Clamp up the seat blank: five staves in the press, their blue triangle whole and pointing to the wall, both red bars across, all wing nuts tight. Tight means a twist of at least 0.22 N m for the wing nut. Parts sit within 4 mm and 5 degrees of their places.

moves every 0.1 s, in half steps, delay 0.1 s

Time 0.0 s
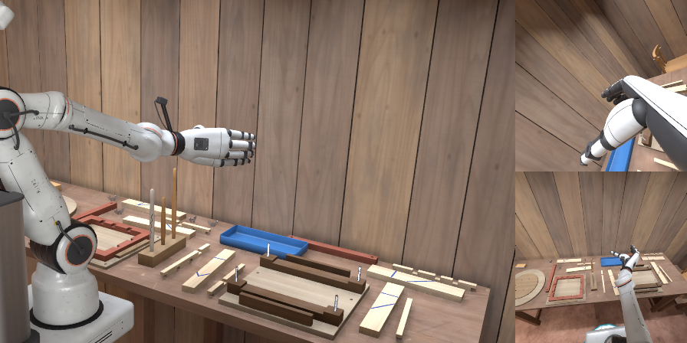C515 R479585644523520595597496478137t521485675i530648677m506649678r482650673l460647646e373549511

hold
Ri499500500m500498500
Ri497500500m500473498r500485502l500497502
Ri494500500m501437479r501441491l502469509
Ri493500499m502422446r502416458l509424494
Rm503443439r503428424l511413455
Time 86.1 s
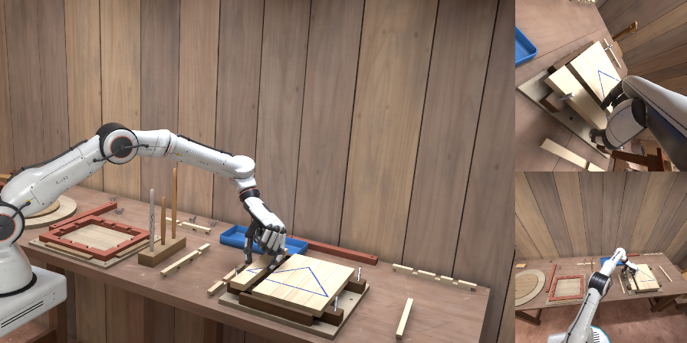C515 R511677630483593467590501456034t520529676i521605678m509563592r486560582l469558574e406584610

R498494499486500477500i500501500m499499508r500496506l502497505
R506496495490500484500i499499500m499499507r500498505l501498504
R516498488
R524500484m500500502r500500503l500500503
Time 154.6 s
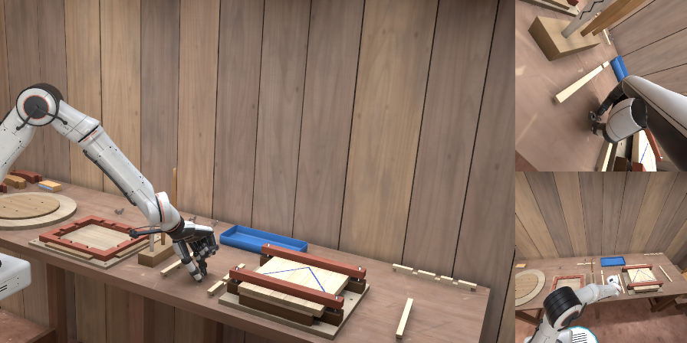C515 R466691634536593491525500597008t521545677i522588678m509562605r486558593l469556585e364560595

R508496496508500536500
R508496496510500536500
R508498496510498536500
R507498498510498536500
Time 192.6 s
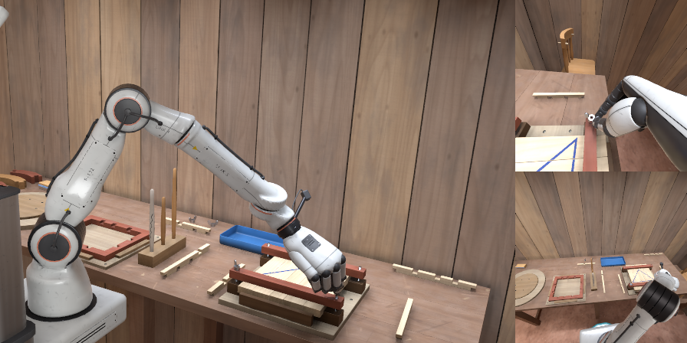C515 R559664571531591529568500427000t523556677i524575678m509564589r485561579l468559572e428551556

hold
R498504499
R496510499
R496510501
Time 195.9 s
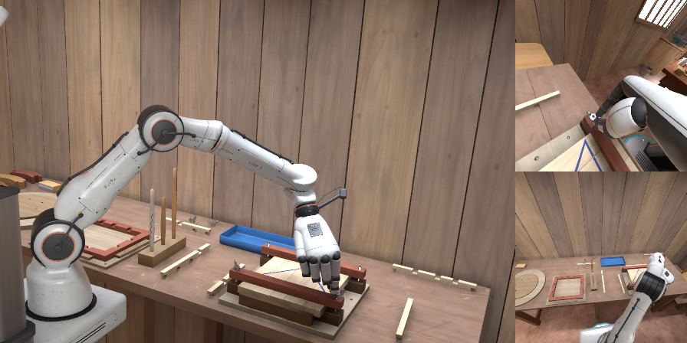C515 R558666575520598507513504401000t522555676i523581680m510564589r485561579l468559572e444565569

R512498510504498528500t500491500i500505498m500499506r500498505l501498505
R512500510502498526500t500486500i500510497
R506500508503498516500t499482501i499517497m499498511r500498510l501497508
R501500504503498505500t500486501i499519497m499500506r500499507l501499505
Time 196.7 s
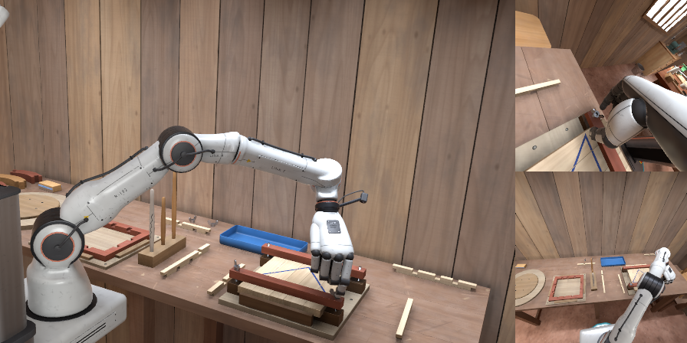C515 R560666577499600509514509401029t522533677i521605676m509562602r485558591l469556582e456578571

R468494509501476498500i500496501m500500503r500499502l500500502
R465494525501472498500
R475496538500472500500l501499501
R497498543500472500500
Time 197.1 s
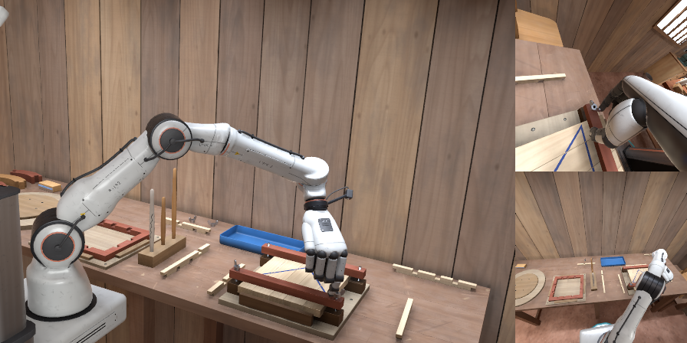C515 R555666581498600509531509405028t521533677i521603679m509562605r486557593l469556584e449570571

R518498535500472500500i500496499
R536496513500472500500
R541496490502470501500i501496499
R530498463503470499500
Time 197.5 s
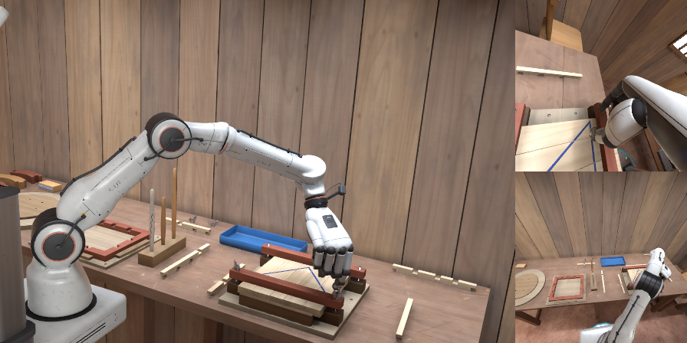C515 R559665587495600507551509414026t521533677i521598677m509562605r486557594l470555584e448570572

R511500445503470499500i500501501
R484498443503472499500i499503501
R461498450501472498500i499504501
R446498473501472498500i499504501
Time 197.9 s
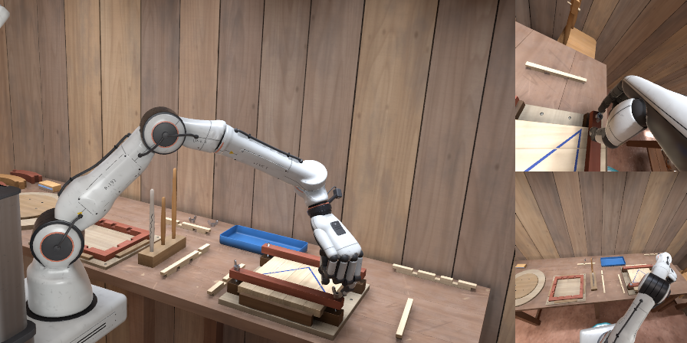C515 R559666576493600506571510430026t521533677i522599678m509562605r486557594l470555584e443562564

R440498496501472498500
R454496521501474498500
R474498538500472500500i499497499
R503500539499472502500
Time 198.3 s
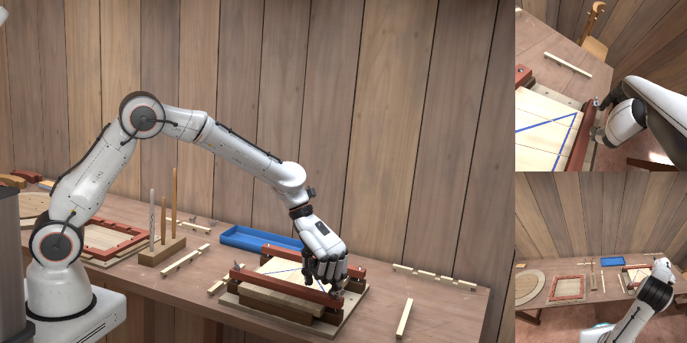C515 R551666578493600505583509445029t521533677i521604679m509562606r486557594l470555584e435556562

R527498529500472500500i500495499
R541498511502472501500
R543500488502472501500
R533500460503470499500i500502500
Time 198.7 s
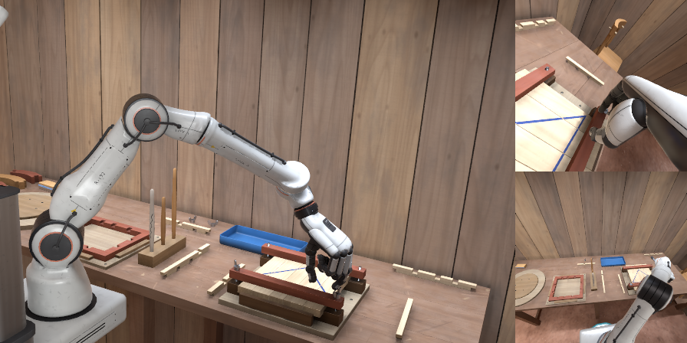C515 R558666582491600502594509466025t521533677i521596678m509562605r486557594l470555584e438558562

R516498442503470499500i500503500
R488498438503472499500i500504500
R466498448503472499500
R451496470501474498500i499502501
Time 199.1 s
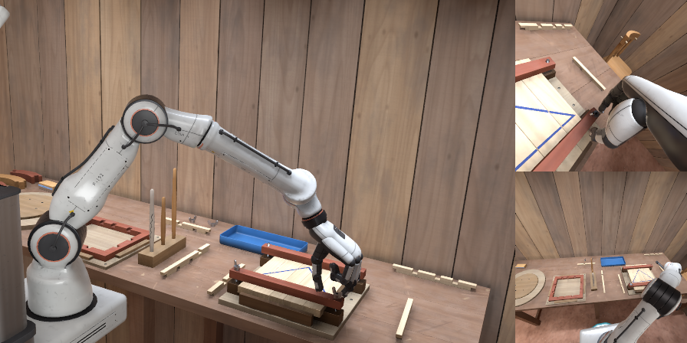C515 R558666572491600501599510486027t521533677i522601678m509562606r486557594l470555584e438557557

R447496494500474500500
R458498520500472500500i500497500
R478500537502472501500i500494499
R507500538501472503500i501494499
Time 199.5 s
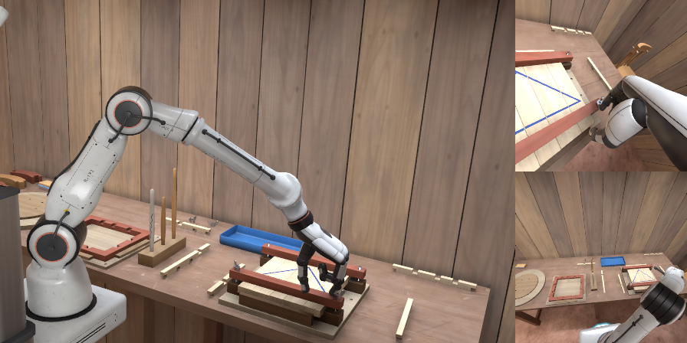C515 R549666573492600499599508508029t521533677i521604679m509562605r486557594l470555584e430552554

R530500530501470503500i501496499
R547502510502470501500
R551502484502472501500
R540500458502472501500i499503501
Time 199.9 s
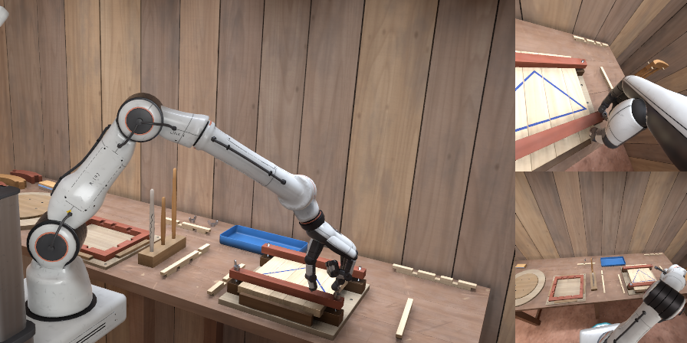C515 R556666577491600496595509529025t521533677i522596677m509562605r486557594l470555584e436556554

R522498444503472499500i499504501
R496498440503472499500i499504501
R472498449503474499500
R457498470502474501500i499499500
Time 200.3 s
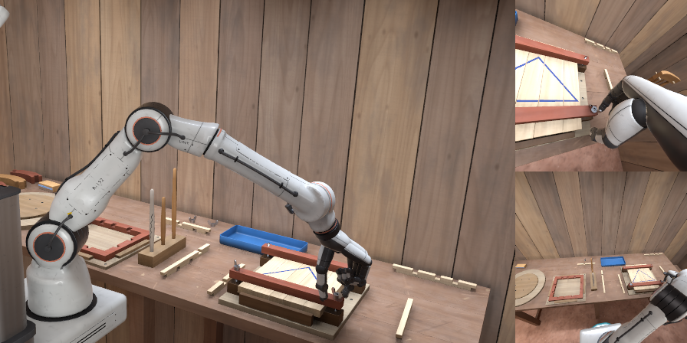C515 R559666566493600495585509552028t521533677i521603678m509562606r486557594l470555584e442559548

R453500496502472501500
R466500523500472500500i500496500
R484500539499472502500
R509500545501470504500i501496500
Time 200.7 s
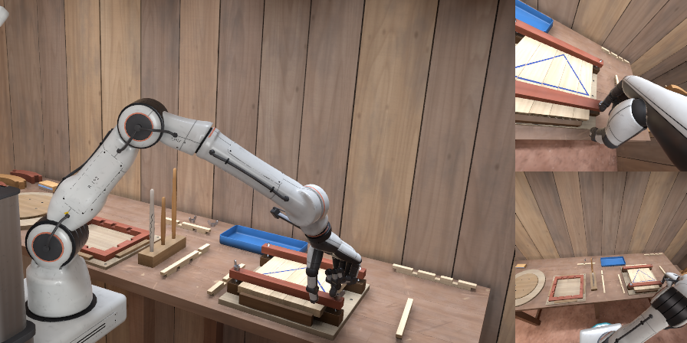C515 R552666569495600494572508569026t521533677i521599678m509562605r486557594l470555584e440558547

R534502538501470503500
R550502514499470502500i500502500
R554500488499472502500i499504500
R544498461502472501500i499504500
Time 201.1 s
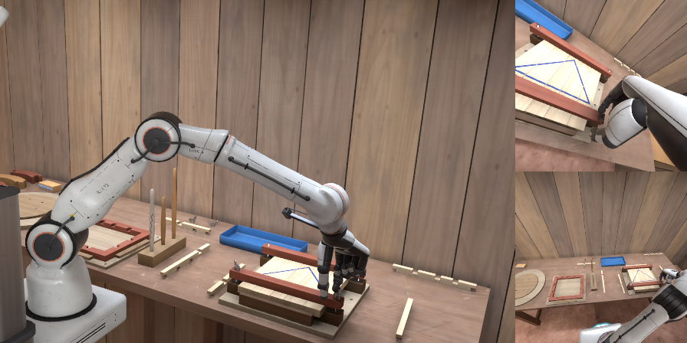C515 R560667573494600492556510582025t521533677i522596678m509562605r486557594l470555584e449565548

R525498447503472499500i499504500
R499500443501472498500
R476500455500474500500
R462498480499474502500i500497500
